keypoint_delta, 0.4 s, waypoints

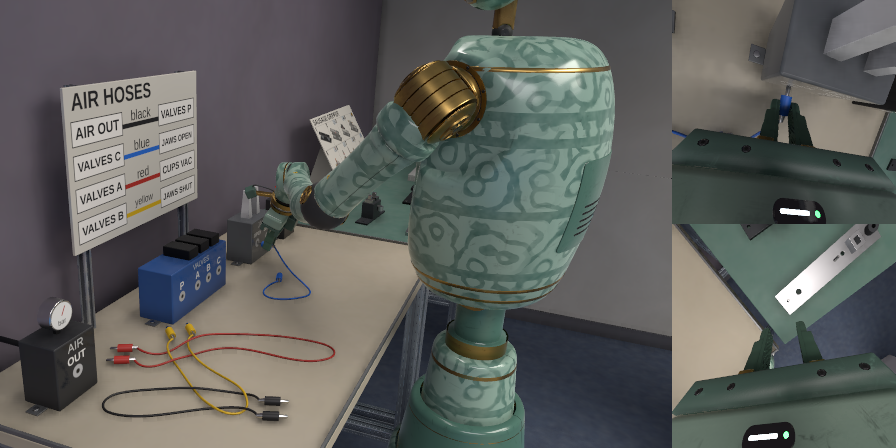R 293 476 1706, -16 94 30, 69 -11 71, 34. L -132 569 1482, -28 90 33, 31 -24 92, 13. Base. Camera 625, 2 32 95, 100 -6 0

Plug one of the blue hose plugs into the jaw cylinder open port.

R500500500 L493500503495503487504496512 B500500500
